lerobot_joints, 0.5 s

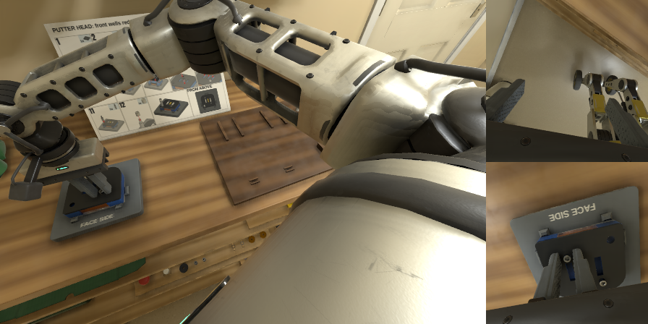R joints 94 5 -107 74 -81 76 -89, 477 19 55, 0 0 -100, 41 91 0, 18. L joints 104 83 -79 124 -74 109 -140, 310 342 224, 0 0 -100, -7 -100 0, 110. Torso joints 412. Base. Head -44 51. Camera 95 -53 430, 46 -43 -78, -69 -72 0
{"right_j1.pos": 94.2, "right_j2.pos": 5.1, "right_j3.pos": -106.8, "right_j4.pos": 73.6, "right_j5.pos": -81.2, "right_j6.pos": 75.8, "right_j7.pos": -89.1, "right_grip.pos": 16, "left_j1.pos": 103.5, "left_j2.pos": 83.1, "left_j3.pos": -78.8, "left_j4.pos": 124.2, "left_j5.pos": -74.2, "left_j6.pos": 109.3, "left_j7.pos": -139.9, "left_grip.pos": 100, "t1.pos": 412.4, "forward.pos": 0.0, "left.pos": 0.0, "turn_left.pos": 0.0, "pan.pos": -43.7, "tilt.pos": 51.0}

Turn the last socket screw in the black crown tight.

{"right_j1.pos": 92.8, "right_j2.pos": 5.6, "right_j3.pos": -104.8, "right_j4.pos": 73.7, "right_j5.pos": -83.3, "right_j6.pos": 77.0, "right_j7.pos": -148.9, "right_grip.pos": 16, "left_j1.pos": 103.5, "left_j2.pos": 83.1, "left_j3.pos": -78.8, "left_j4.pos": 124.2, "left_j5.pos": -74.2, "left_j6.pos": 109.3, "left_j7.pos": -139.9, "left_grip.pos": 100, "t1.pos": 412.4, "forward.pos": 0.0, "left.pos": 0.0, "turn_left.pos": 0.0, "pan.pos": -43.5, "tilt.pos": 50.9}
